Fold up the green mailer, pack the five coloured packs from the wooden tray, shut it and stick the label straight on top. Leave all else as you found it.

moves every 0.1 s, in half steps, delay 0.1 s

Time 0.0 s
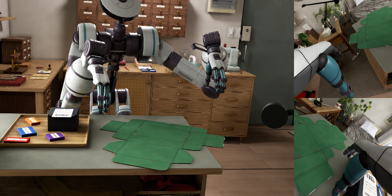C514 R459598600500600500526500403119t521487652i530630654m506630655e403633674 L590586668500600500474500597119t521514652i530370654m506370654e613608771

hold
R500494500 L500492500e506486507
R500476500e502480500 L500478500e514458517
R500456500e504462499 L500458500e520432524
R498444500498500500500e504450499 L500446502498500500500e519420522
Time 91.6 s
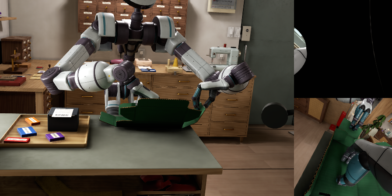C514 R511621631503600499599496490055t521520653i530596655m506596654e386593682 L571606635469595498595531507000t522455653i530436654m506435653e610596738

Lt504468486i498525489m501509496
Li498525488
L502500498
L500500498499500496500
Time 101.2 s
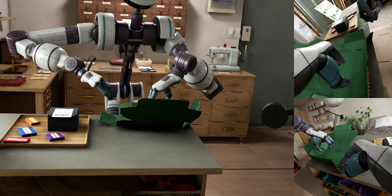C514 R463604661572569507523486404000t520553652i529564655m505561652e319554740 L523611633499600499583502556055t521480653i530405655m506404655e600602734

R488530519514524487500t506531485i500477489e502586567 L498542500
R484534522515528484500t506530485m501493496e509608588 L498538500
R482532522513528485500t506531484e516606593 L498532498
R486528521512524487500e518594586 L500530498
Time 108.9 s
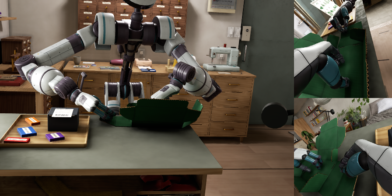C514 R467616622582553523527500404000t520555652i529564655m505561652e338584720 L523621633500600500583500556055t521480653i530404654m506405654e599605735

Lt501498500
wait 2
R500504498
R500504500
hold
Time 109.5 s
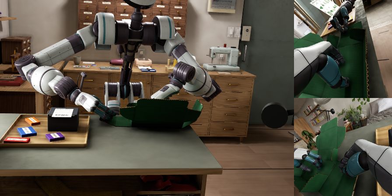C514 R467616622582553523527500404000t520555652i529564655m505561652e338585720 L523621633500600500583500556055t521480653i530405654m506405654e599605735

hold
hold
Rt505524489i499481491m501494497 Li500500501
Rt504505499i501511502m500509502
Rt500464506i501548501m499544505 Lt500497500
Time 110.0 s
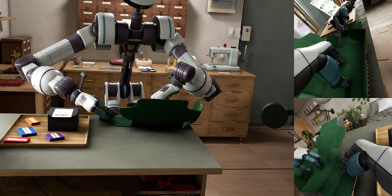C514 R467616623582553523527500404000t521555652i534562654m505561652e338585720 L523621633500600500583500556055t521480653i530405655m506405654e599605736

Rt500421494i498580488m498578492 Li500499500
Rt498413484i499579477m501584480
Rt499435475i497548478m502555478
Rt498468481i497519488m502522487
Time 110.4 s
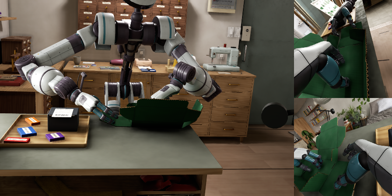C514 R467616623582553523527500404119t521478646i532645641m505644643e338585720 L523621633499600500583501556055t521480653i530405655m506405654e599605736

Rt501485489i498509493m501509493
Rm500505495
R502504498
R514508497
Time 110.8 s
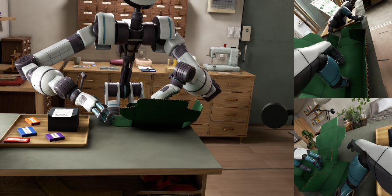C514 R467616623582553523527500404119t521456631i530659631m506659632e338585720 L523621633499600500583501556055t521480653i530405655m506405654e599605736

R531514500500500498500t500500499 Li499499499
R552522503501500496500
R566526504501502496500
R568522504
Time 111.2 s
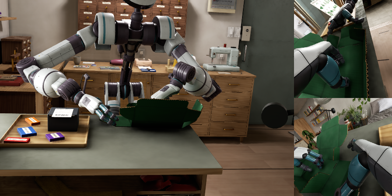C514 R475619623583551523527500404119t521455630i530659631m506660631e343590717 L523621633500600500583500556055t521480653i529404654m506405654e599605735

R562514501500500498500 Lt501498501i501500501m500499500
R556512502
R554508503
R544504513e518510488 Li500501500
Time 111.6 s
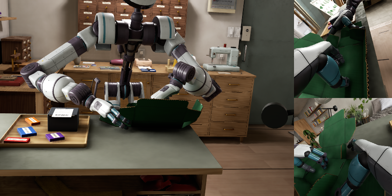C514 R487621624583550523527500404119t521456630i529660630m506660631e350596713 L523621633500600500583500556055t522480654i530404655m506404654e599605735

R532502526i501500500e503504497 Lt500498500
R519502533500506500500
R517504531500510502500i502499501
R521502522500518502500 Lt500497499
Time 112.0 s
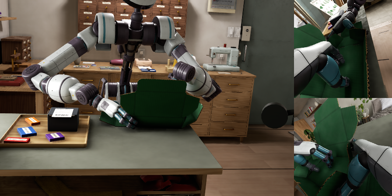C514 R493622629584550520524500403119t521456630i529661629m506660631e351598715 L523621632500600500583500556055t521480654i530404655m506404654e599605735

R527502513500526500500i501498502
R528504508500526500500i501497502e542576542 Li501500500
R524504505500520500500
R518504500500516500500i501497502
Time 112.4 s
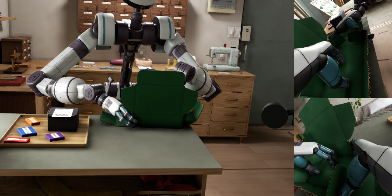C514 R497621631586550507508500400119t519455629i530660630m506660631e356610722 L523621633500600500583500556057t519482653i530407654m506404654e599605736

R516506499500514500500t503501501i501498502 Lt503494500i500497500
Rt504501501 Lt505493500
Lt506492500i500496500
R509506496498506502500t505501501i500499500 Li500496501
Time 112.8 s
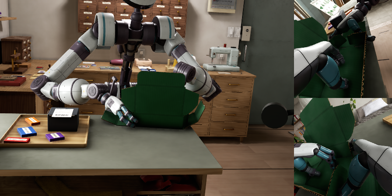C514 R498621631587549503503501400119t519455629i531659631m506660631e359614724 L523621633500600499583500556057t518483653i530406654m506404654e599605736

Lt507491500i500496501
Lt507491500
Rt505501501 Lt507491500
Ri500501500 Li500496500
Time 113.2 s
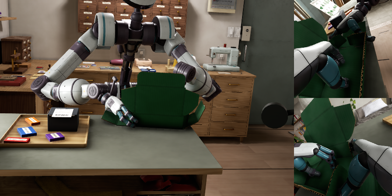C514 R498621631587550503503500400119t520455629i530658631m506660631e359614724 L523621633500600499583501556055t520480653i530405655m506404654e599605736

R508504498t502504504m500497504 Li500496500
R508502500500508500500t501506505m500495506 Li500496500
R509500502500510500500
R507500503498510502500m500494505
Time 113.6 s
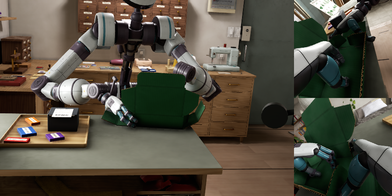C514 R498621631587549502501501400119t518455630i530660631m506656636e360615725 L523621632500600500583500556055t522479653i530403654m506404654e599605736

R507502503498510502500m500495504 Lt505494500
R507500503500510500500
R507500503500510500500t504503502i500497502m500499500 Li499499501
hold
